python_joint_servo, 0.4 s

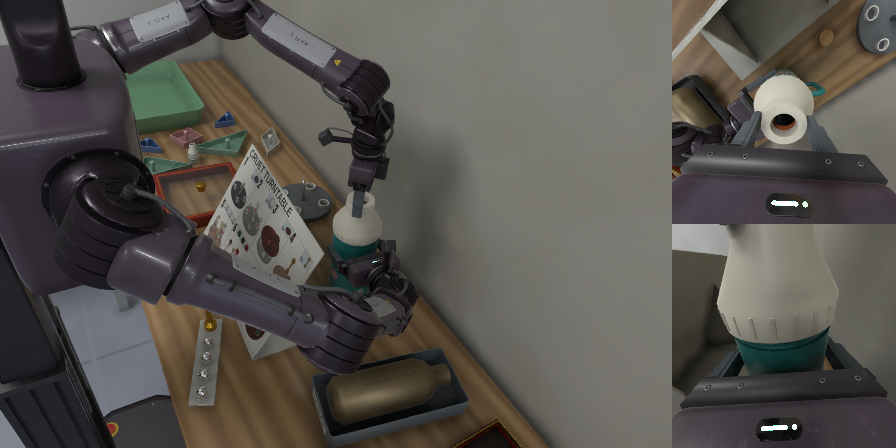R joints 60 29 -107 60 15 50 65, 562 7 921, 8 98 -17, 100 -8 0, 103. L joints 111 0 -122 68 -67 31 117, 562 4 1052, 0 0 -100, 67 74 0, 63. Torso joints 811. Base. Camera 81 -700 1697, 40 66 -64, 89 -46 8
right.servo_j([1.054, 0.514, -1.862, 1.050, 0.258, 0.871, 1.139])
right.gripper.move(0.103)
left.servo_j([1.939, 0.001, -2.133, 1.190, -1.174, 0.538, 2.036])
left.gripper.move(0.063)
torso.move(0.811)
base.move(0.000, 0.000, 0.000)

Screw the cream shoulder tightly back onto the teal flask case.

right.servo_j([1.056, 0.515, -1.862, 1.052, 0.256, 0.871, 1.141])
right.gripper.move(0.093)
left.servo_j([1.977, -0.025, -2.219, 1.207, -1.084, 0.607, 1.777])
left.gripper.move(0.053)
torso.move(0.810)
